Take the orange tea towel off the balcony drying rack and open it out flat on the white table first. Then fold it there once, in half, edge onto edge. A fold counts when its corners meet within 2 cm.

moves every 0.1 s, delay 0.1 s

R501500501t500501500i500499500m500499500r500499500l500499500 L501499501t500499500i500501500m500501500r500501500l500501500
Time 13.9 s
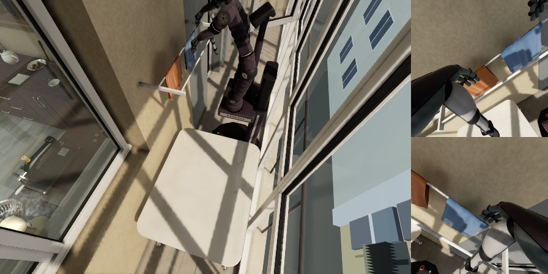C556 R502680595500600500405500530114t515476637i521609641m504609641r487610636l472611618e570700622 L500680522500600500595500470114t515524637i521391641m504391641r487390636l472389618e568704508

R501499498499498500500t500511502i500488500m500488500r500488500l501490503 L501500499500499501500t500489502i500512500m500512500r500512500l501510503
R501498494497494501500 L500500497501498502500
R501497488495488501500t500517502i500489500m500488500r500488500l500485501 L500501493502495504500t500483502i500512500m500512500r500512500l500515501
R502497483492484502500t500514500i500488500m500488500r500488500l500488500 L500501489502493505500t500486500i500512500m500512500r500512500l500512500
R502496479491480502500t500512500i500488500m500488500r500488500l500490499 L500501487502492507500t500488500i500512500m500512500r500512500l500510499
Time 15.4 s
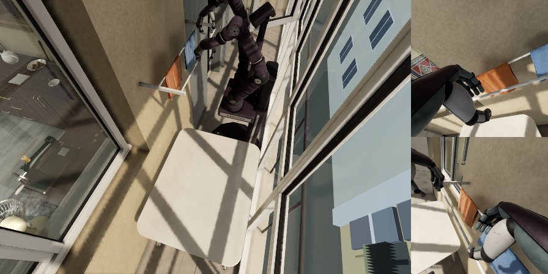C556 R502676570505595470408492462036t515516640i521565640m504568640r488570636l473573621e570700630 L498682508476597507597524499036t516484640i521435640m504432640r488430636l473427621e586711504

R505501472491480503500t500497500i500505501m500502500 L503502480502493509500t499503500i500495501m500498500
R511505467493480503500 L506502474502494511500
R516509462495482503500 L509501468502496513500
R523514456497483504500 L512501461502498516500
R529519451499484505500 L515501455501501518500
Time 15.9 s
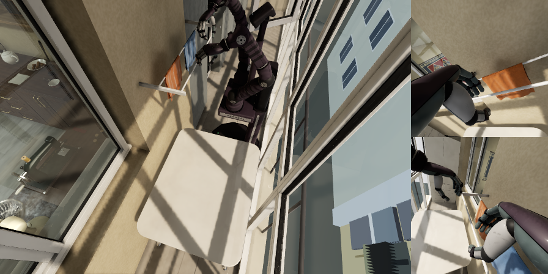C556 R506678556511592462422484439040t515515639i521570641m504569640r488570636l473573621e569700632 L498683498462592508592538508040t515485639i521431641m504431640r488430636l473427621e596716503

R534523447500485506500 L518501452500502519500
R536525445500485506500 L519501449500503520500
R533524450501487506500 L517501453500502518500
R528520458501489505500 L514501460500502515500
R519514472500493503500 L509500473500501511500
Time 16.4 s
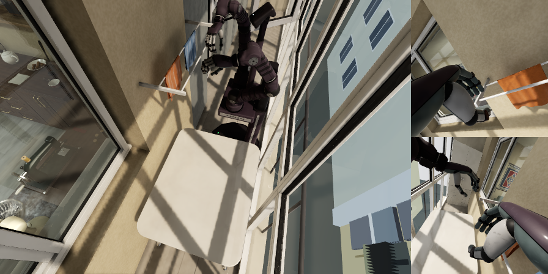C556 R521688533511593466440479423040t515515639i521570641m504569640r488570636l473573621e573699631 L504683476438578511578562506040t515485639i521430641m504431640r488430636l473427621e608731493

R510507486
hold
R501500501 L500499501
hold
hold
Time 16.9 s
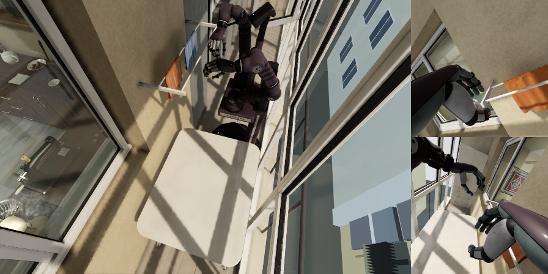C556 R523690529511593466442478421040t515515639i521570641m504569640r488570636l473573621e573699630 L505682472434574511575566505040t515485639i521430641m504431640r488430636l473427621e609734491

hold
hold
R499499503 L499499503
R499499504 L499499504
hold
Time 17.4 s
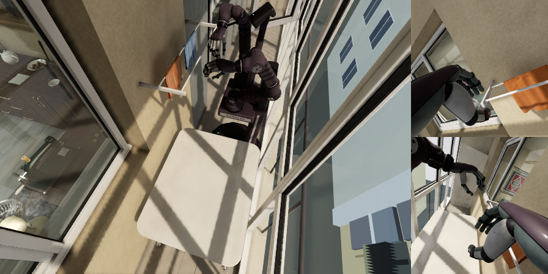C556 R523690529511593466442478421040t515515639i521570641m504569640r488570636l473573621e573699630 L505682472434574511575566505040t515485639i521430641m504431640r488430636l473427621e609734491

hold
hold
L500499502
hold
hold
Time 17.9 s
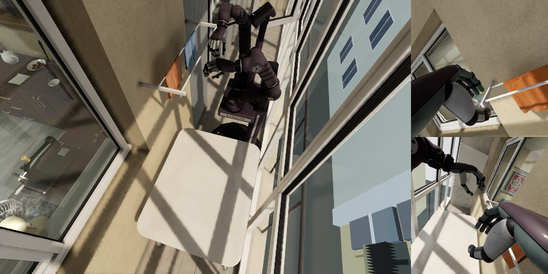C556 R523690529511593466442478421040t515515639i521570641m504569640r488570636l473573621e573699631 L505682473434574511575566505040t515485639i521430641m504431640r488430636l473427621e609734491

R500501502 L500501502e498503496
R500505502 L500504502e498507496
R499509501e500509498 L499508502e499510497
R499513501e500513498 L499512502e499514499
R500517501e499518498 L499517502e500517500
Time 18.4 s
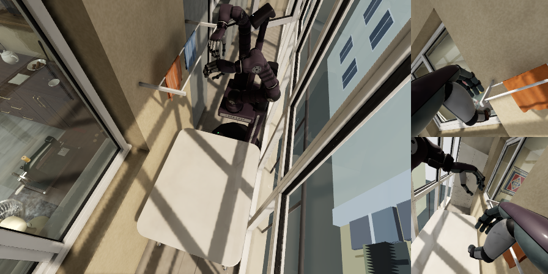C556 R523692529511593466442478421040t515515639i521570641m504569640r488570636l473573621e573700631 L505684473434574511575566505040t515485639i521430641m504431640r488430636l473427621e609735490

R500521502e499522499 L500521502e500522500
R500526502e500525500 L500525501e500526500
R499530502e501527501 L500529501e501529500
R500533502e501528503 L500533502e503532500
R500534502e501528503 L500534502e503532500
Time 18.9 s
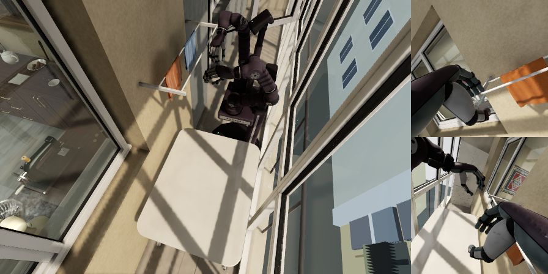C556 R523702529511593466442478421040t515515639i521570641m504569640r488570636l473573621e574709631 L505694473434574511575566505040t515485639i521430641m504431640r488430636l473427621e609744490

R500531502e500528501 L500531502e502530500
R500529502e500528500 L500529502e501529500
R499528502e499528499 L499528502e500528499
R499528502e499528499 L499528502e500528499
R500526502e499528498 L500526501e499527499
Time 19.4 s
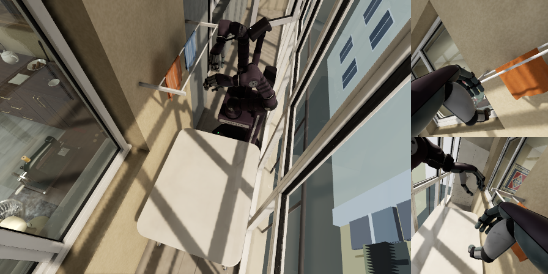C556 R523715529511593466442478421040t515515639i521570641m504569640r488570636l473573621e574721632 L505707473434574511575566505040t515485639i521430641m504431640r488430636l473427621e610757490

R500527501e499528498 L500526501e499527500
R500528501e500528499 L500527501e499528500
R500528501e499528499 L499527502e499528500
R500528502e500528500 L499528502e500528500
R500527502e499528499 L500527502e500528500
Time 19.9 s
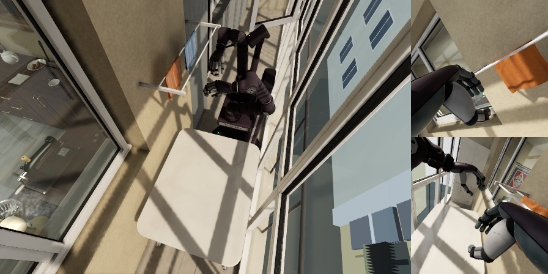C556 R523726529511593466442478421040t515515639i521570641m504569640r488570636l473573621e574732632 L505719473434574511575566505040t515485639i521430641m504431640r488430636l473427621e610769490

R499528502e500528500 L500528502e500528500
R499527502e499528499 L500527502e500528500
R499527502e499528499 L500527502e499527500
R500528502e500528499 L500528501e500528500
R500528501e500528499 L500527501e499528499
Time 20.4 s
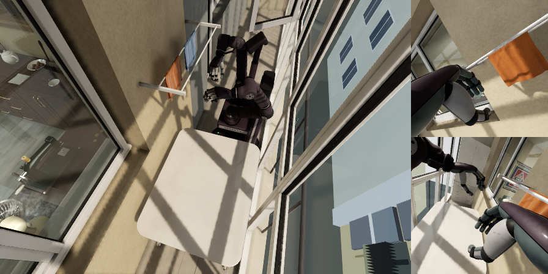C556 R523739529511593466442478421040t515515639i521570641m504569640r488570636l473573621e574746632 L505731473434574511575566505040t515485639i521430641m504431640r488430636l473427621e610782490

R500529501e500528500 L500528501e500528499
R500527501e499528499 L499527502e499528499
R500528502e499528500 L499528502e500528500
R500527502e499528499 L499527502e499527500
R500528502e500528499 L500527502e500528500
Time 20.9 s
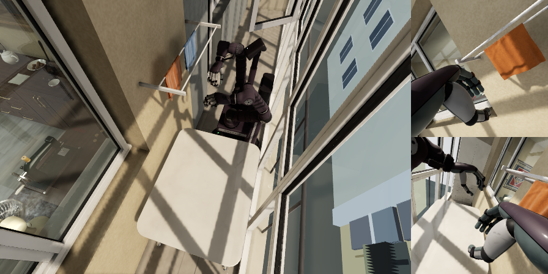C556 R523749529511593466442478421040t515515639i521570641m504569640r488570636l473573621e574756632 L505742473434574511575566505040t515485639i521430641m504431640r488430636l473427621e610792490

R500528502e500528499 L500527501e500528500
R500528501e500528499 L500528501e500528500
R499528501e499528499 L500528501e500528500
R499527501e499528499 L500527502e500528500
R499528502e499528499 L500527502e500528500
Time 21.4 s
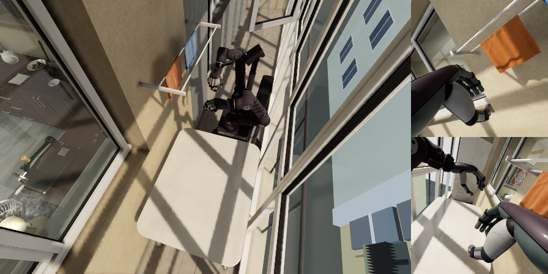C556 R523762529511593466442478421040t515515639i521570641m504569640r488570636l473573621e574770632 L505755473434574511575566505040t515485639i521430641m504431640r488430636l473427621e610806490

R500528502e499528499 L500527502e500528500
R500527502e499528499 L500527501e499528499
R500527501e499528499 L499528501e500528499
R500527501e499528499 L499527501e499528499
R500528501e500528499 L499528501e500528500
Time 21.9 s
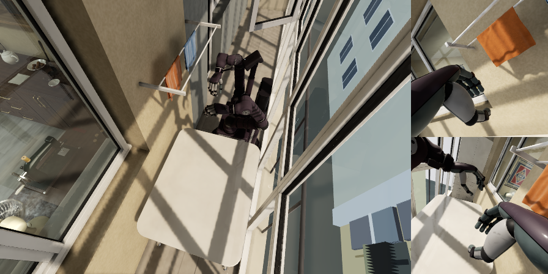C556 R523772529511593466442478421040t515515639i521570641m504569640r488570636l473573621e574779632 L505765473434574511575566505040t515485639i521430641m504431640r488430636l473427621e610815490

R500527502e500528499 L500527502e499528500
R500525502e499528497 L500525502e498526500
R500521502e497528495 L500521502e496524500
R499517501e497523496 L500517501e496519500
R500513501e498516497 L500512501e498514500
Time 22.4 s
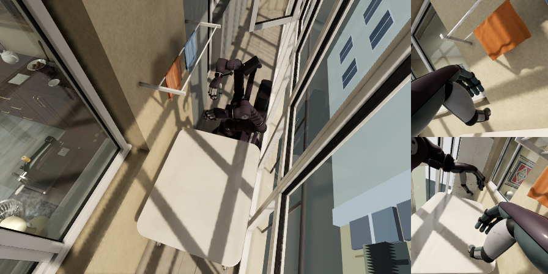C556 R523783529511593466442478421040t515515639i521570641m504569640r488570636l473573621e574790631 L505775473434574511575566505040t515485639i521430641m504431640r488430636l473427621e609826490

R500508501e499509499 L500508501
hold
hold
hold
hold
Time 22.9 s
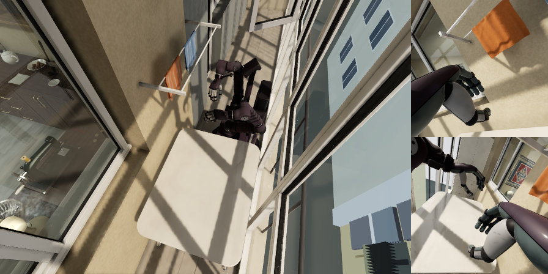C556 R523785529511593466442478421040t515515639i521570641m504569640r488570636l473573621e573795630 L505778473434574511575566505040t515485639i521430641m504431640r488430636l473427621e609830490

R495499503497500503500 L496498503500501503500
R491497505494501506500 L491497505500501506500
R484494508489503511500 L485495508499501510500
R480492510486504514500 L481494509499500513500
R477491511484505516500 L479493510499500515500
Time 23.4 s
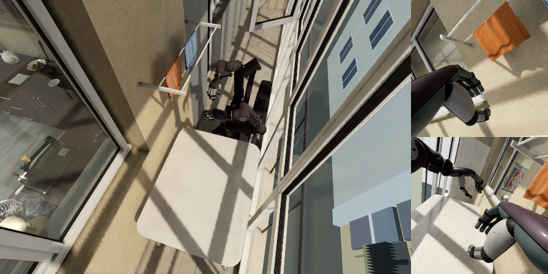C556 R519784530501590457444465425040t515515639i521570641m504569640r488570636l473573621e577795636 L501776474427568511568573504040t515485639i521430641m504431640r488430636l473427621e610832489

R476491511483505516500 L478493510499501516500
R476491511483505516500 L477493511499501516500
R476492511483505516500 L477494511499501516500
R476492512482505517500 L477494511499501516500
R476492511482505517500 L477494511499501516500
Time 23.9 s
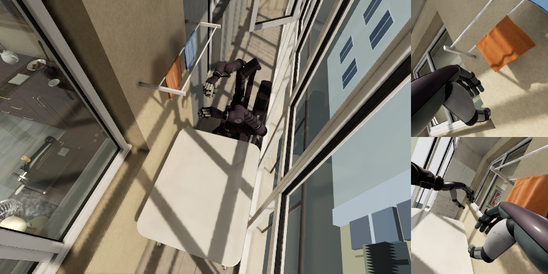C556 R509780533480577440449439439040t515515639i521570641m504569640r488570636l473573621e583795645 L492773478415552511553585503040t515485639i521430641m504431640r488430636l473427621e611835488

R476492511482505517500 L477493510499500516500
R476493510483505516500 L477493510499500516500
R479494509485504514500 L480494509500500514500
R482495508488504512500 L483496508500501512500
R484495508490504510500 L486496507500501510500
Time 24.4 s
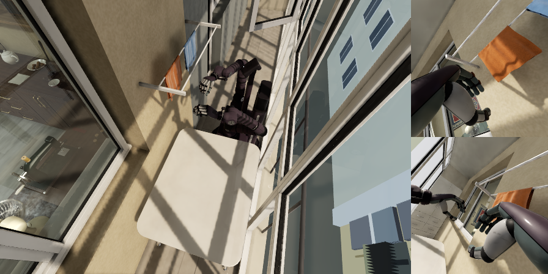C556 R498776536460553425464416460040t515515639i521570641m504569640r488570636l473573621e588796652 L482769482406532511532595502040t515485639i521430641m504431640r488430636l473427621e612835488

R485495506490503510500 L485496507499501509500
R483495506488503511500 L482495508499500511500
R479495507486504514500 L479495509499500513500
R477495508484504516500 L477495510499501515500
R477495507484506517500 L477495509500501515500
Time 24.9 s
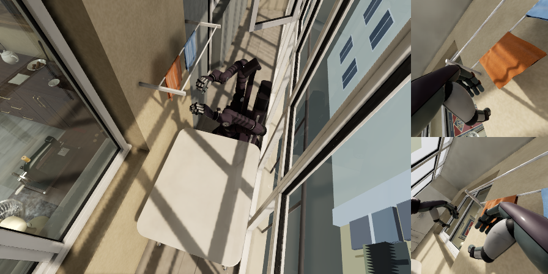C556 R490773538449534421476406475040t515515639i521570641m504569640r488570636l473573621e587796652 L475767484402518512518598501040t515485639i521430641m504431640r488430636l473427621e610833488

R477495506486508517500 L478496509500502515500
R479496505488510516500 L478497508501502514500
R480497504491512516500 L480498508501503514500
R482497503492514516500e480499490 L480499507501504513500
R483498502494516516500 L482500507502504513500
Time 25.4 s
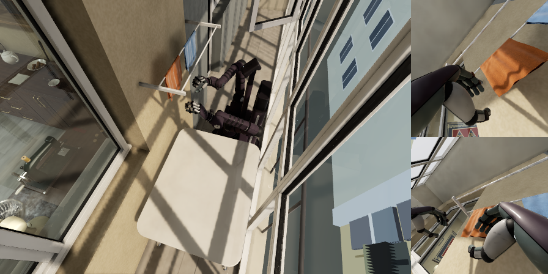C556 R480769540433504426499400495040t515515639i521570641m504569640r488570636l473573621e580796648 L466765488401496515496600501040t515485639i521430641m504431640r488430636l473427621e602831483

R484499501495517515500 L482501506502505512500
R486499500496518515500 L483502506502505512500e475504480
R486499500496518515500 L483502506502505511500e473505479
R486500499497519515500 L483502506502505511500e472505480
R485500499497519515500 L483502506502505511500
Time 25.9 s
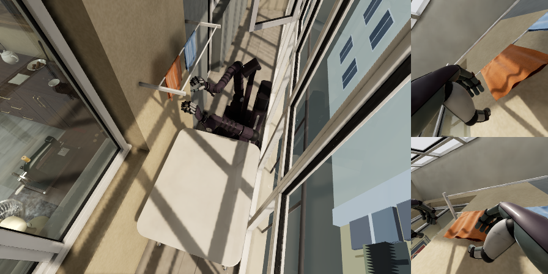C556 R473768541418484445520402498040t515515639i521570641m504569640r488570636l473573621e572796642 L459764490405479522480598505040t515485639i521430641m504431640r488430636l473427621e591833474

R484500498497519516500 L482502505502505512500
R484499499496518516500 L483502505502505512500
R484499499496518516500 L482501505502505512500
R484499499496518515500 L483501506503505511500
R484499499496519515500 L482501507503505511500
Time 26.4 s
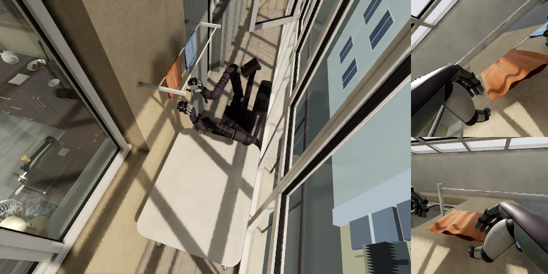C556 R466766541412463469541409494040t515515639i521570641m504569640r488570636l473573621e561797632 L452765492411463527465593510040t515485639i521430641m504431640r488430636l473427621e578835467

R484499498497519516500 L483502506502505511500
R483499498497519516500 L483502505502505512500
R484499499497518515500 L483502505502505511500
R487499499497515513500 L485501506502505509500
R490499500497512510500 L489500505501504507500
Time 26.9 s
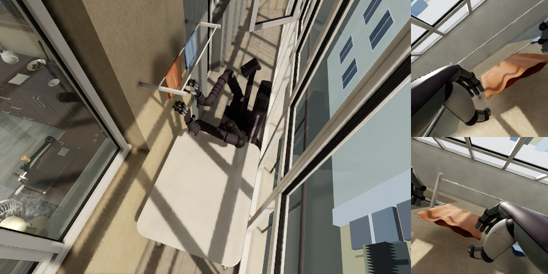C556 R460765541417446491555418486040t515515639i521570641m504569640r488570636l473573621e552801622 L445765494419450531453587516040t515485639i521430641m504431640r488430636l473427621e566837463

R494500500 L495499503501502505500
R498500500499503503500 L499499502
hold
hold
R501499501 L501499501
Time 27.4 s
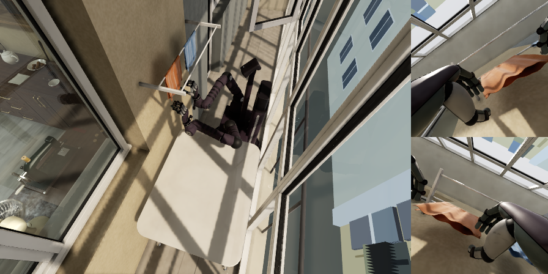C556 R458765541420440499560421483040t515515639i521570641m504569640r488570636l473573621e547804616 L443765495423446533449584518040t515485639i521430641m504431640r488430636l473427621e559837462

hold
hold
hold
R503498500 L502499500
hold
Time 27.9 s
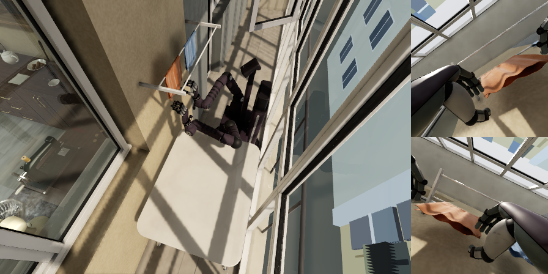C556 R458765541420440499560422483040t515515639i521570641m504569640r488570636l473573621e547804616 L443765495423446533449584518040t515485639i521430641m504431640r488430636l473427621e559837462

hold
hold
R501499501
hold
hold
